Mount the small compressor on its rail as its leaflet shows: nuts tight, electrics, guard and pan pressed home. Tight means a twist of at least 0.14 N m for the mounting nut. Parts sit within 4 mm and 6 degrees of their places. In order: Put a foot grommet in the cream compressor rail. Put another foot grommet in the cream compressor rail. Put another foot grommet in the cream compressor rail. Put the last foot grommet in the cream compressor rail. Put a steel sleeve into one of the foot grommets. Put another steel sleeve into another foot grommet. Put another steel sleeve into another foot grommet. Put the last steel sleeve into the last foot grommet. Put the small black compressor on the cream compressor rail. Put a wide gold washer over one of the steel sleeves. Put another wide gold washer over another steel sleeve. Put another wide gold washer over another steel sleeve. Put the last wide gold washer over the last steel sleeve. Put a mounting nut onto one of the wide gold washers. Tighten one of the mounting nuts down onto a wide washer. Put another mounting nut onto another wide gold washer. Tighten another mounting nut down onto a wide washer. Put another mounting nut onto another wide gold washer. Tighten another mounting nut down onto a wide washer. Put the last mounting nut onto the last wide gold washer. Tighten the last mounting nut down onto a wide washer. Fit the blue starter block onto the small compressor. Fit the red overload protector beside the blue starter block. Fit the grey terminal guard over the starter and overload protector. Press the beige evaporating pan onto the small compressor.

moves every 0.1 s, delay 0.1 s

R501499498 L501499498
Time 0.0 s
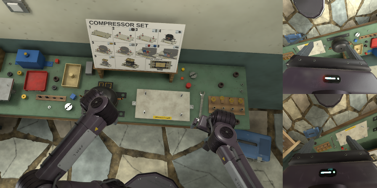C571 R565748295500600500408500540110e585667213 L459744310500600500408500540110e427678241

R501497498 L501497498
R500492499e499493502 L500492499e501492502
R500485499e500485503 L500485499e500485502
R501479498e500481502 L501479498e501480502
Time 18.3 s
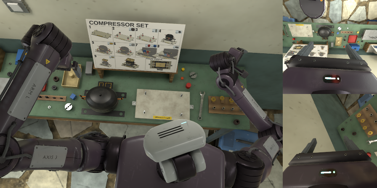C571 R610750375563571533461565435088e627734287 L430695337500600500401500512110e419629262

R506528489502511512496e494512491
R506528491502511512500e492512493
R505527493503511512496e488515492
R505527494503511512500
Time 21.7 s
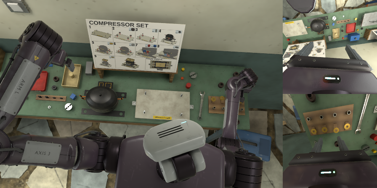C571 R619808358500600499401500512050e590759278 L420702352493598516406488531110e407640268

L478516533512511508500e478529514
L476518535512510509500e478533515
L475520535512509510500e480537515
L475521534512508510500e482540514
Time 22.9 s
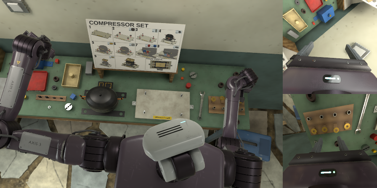C571 R620808358500600499401500512050e590758279 L386735388456573553436434539110e391696283

L483532491497495513500e508544503
L487532487495495512500e511542503
L490530485494494511500e513538502
L492528484493494510500e514535502
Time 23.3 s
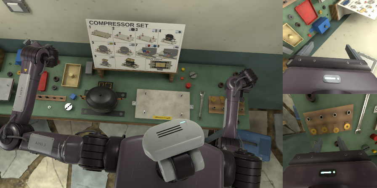C571 R619808358500600499401500512050e591759279 L378750385440566544446425539110e395714283

L495525484492495508500e514530501
L497522484492496507500e513526501
L499518484493496506500e511521501
L501514486494497505500e510517501
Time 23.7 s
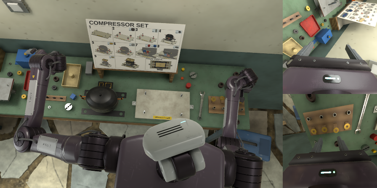C571 R619808358500600499401500512050e590758279 L376760379430563533452424544110e399723282

L501510489496497503500e507512501
L501507492497498502500e505508501
L501503495e503504501
hold
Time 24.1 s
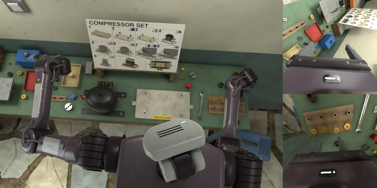C571 R619808358500600499401500512050e590758279 L376766375425562525454425548110e402729282

hold
hold
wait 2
L502497497
hold
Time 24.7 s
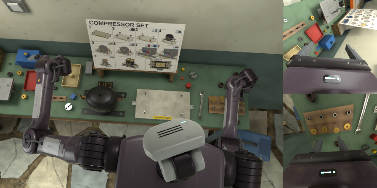C571 R619808358500600499401500512050e590759279 L376766374425562525454425548110e403730282

hold
hold
hold
L500498500500499500500
L499498503502497497500
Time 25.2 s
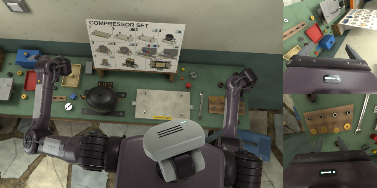C571 R619808358500600499401500512050e590759279 L376766374425562525454425548110e403731282

L496498506504495493500e510512505
L493498507505492490500e516519507
L490502506506490487500e522522511
L490508505506488483500e526523513
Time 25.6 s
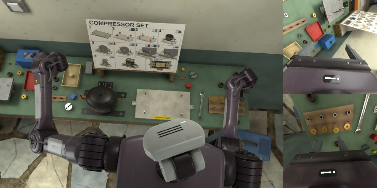C571 R619808358500600499401500512050e590759279 L374765377430568522443428540110e408736284

L492517501504488479500e531523515
L497528497503488477500e534521516
L505539493502489475500e535520516
L515545491502492474500e536517517
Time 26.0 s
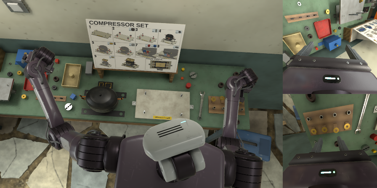C571 R619808358500600499401500512050e590759279 L370776378455588515414453521110e426749292

L525547492501494474500e534513516
L531545493500496476500e532509514
L531537494500498481500e526505510
L527527495500499486500e518503507
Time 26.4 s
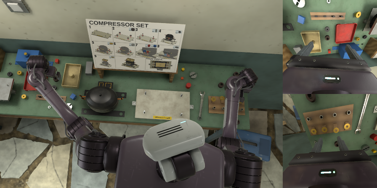C571 R619808358500600499401500512050e590759279 L381797375491599513401489513110e440753298

L517515497500499492500
L507505498
L502500499
hold
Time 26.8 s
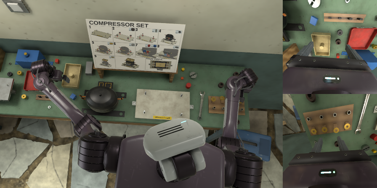C571 R619808358500600499401500512050e590759279 L387803374501599513401500512110e443754299

hold
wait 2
B503500502
B511501509
B520501517
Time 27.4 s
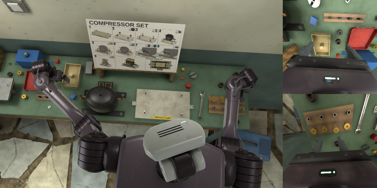C571 R619808359500600499401500512050e590759279 L387803374501599513401500512110e443754299

B525501521
B522501518
B512501509
hold
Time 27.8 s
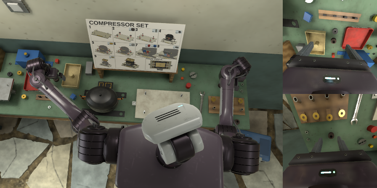C571 R613809376500600499400500506050e589758294 L380804378500599512400500506110e440754305

hold
L502496494501500500500
hold
hold
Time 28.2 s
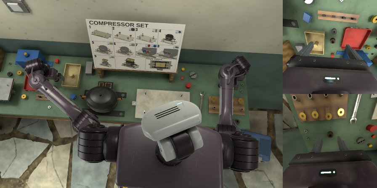C571 R613808373500600500400500506050e589759293 L380803375501599514400500506110e441754305

hold
hold
hold
L501497496
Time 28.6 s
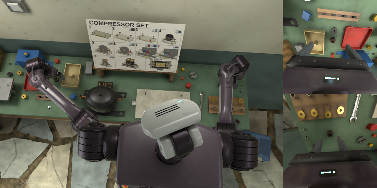C571 R613808375500600499400500506050e589759293 L380803377501599513400500506110e441754305

R501499498500500500494 L501498498500500500460
R500502500 L501501501499500500460
R500505502 L499504503499500500460
R500510502 L498507505498500500460
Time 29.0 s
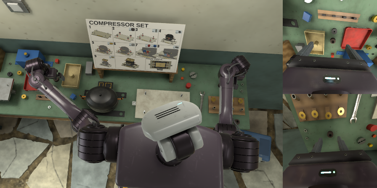C571 R613809375500600499400500506044e588758294 L380804377501599512400500506097e439753305

R501515502 L497510507497500500460
R501517503 L496512508496500501468
R501518503501499500500 L495514509495500501500
R501520501 L495514510496500500500
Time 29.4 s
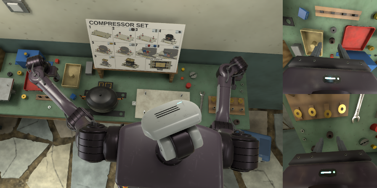C571 R613816376500600499400500506044e583758297 L378809381500600507400500506044e433749308

R501520500 L496514509496500500500
R500519500 L498514506497500501500
R500518499 L498515504498499501500
R501513498 L500517501
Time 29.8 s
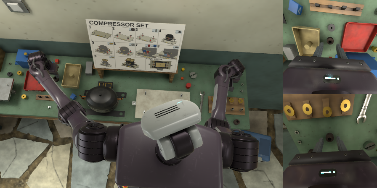C571 R613824377500600499400500505044e579758298 L376816385500600501400500506044e428744312

R501508499 L500517499
R501503499 L501517498
L501515499
L502512498
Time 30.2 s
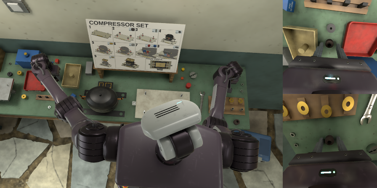C571 R613828377500600500400500505044e577757299 L376824385500600500400500505044e425739316

L502506498
L502502498
hold
hold
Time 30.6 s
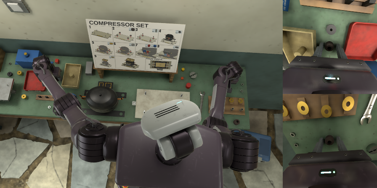C571 R613828377500600500400500505044e577757299 L376828385500600500400500505044e424737318

hold
R501500499
hold
L502497498
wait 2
R501499499500500501497 L502498498499500500497
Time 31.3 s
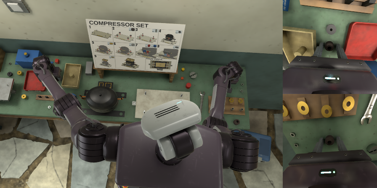C571 R613829377500600500400500505044e577757299 L376828385500600500400500505044e425737318

hold
hold
hold
L502498498
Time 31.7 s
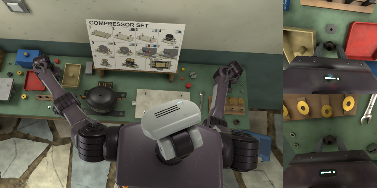C571 R613828377499600499400499505041e577757300 L376828386500600499400500505041e424736318

R500499498500500500497 L502498498501500500497
hold
R501500499500500500497 L502498498500500500497
hold
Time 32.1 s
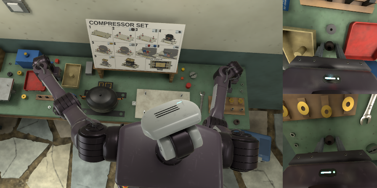C571 R613828377499600499400499505038e577757299 L376828385500600500400500505038e424737318

R501500499500500500497 L502498498500500500497
R501499499
R501499499501500500497 L502498497500500500497
hold
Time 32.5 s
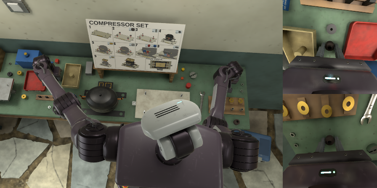C571 R613828377500600499400500505029e577757299 L376828386500600500400500505029e424736318

R500500498500500500497 L501498498500500500497
hold
R501500499500500500497 L502497498500500501497
R501499499500500500497
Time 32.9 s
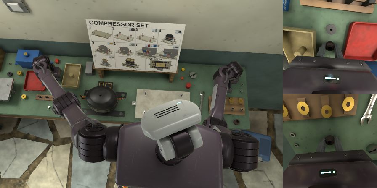C571 R613828377500600500400500505028e577757299 L376828385500600500400500505029e424736319

L502498498501500500497
hold
R501500499500500500497
hold
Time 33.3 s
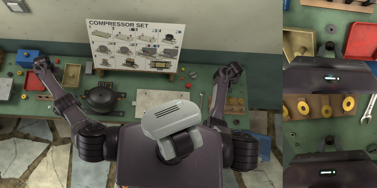C571 R613828377500600499400500505028e577757299 L376828385500600500400500505028e425737318

hold
Le503498504
Le507501505
Le508502506
Le508500507
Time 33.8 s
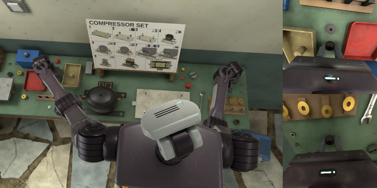C571 R613828377500600499400500505028e577757300 L376828385500600500400500505028e427738318

Le506497510
hold
Le502491512
hold
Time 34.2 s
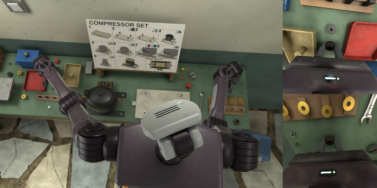C571 R613828377500600499400500505028e577757299 L376828385500600500400500505028e430737322

Re504502497
Re507505491 Le498494506
Re507504491
Re506502493
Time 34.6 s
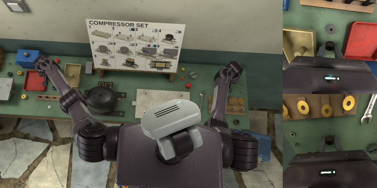C571 R613828377500600499400500505028e580759296 L376828386500600500400500505028e430737323

Re507502494
Re507501495
hold
Re507500499
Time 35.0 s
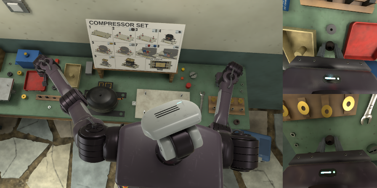C571 R613828377500600499400500505028e582760293 L376828385500600500400500505028e430737323

hold
Re509499500
Re511497502
Re511497503
